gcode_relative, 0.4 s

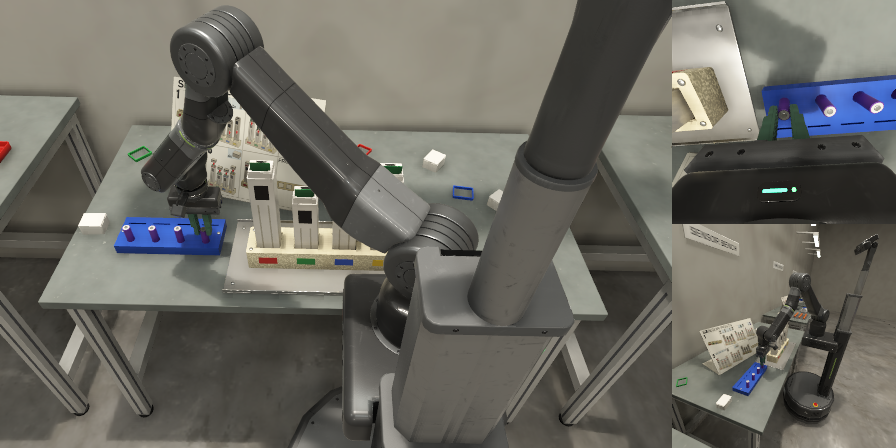R 372 471 70, 0 0 -100, 0 100 0, 17. Base. Camera -431 152 926, 70 0 -72, 2 -100 2

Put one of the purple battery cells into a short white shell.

G91 G1 X1.2 Y0.1 Z15.0 A0.0 B0.0 C0.0 S8.8
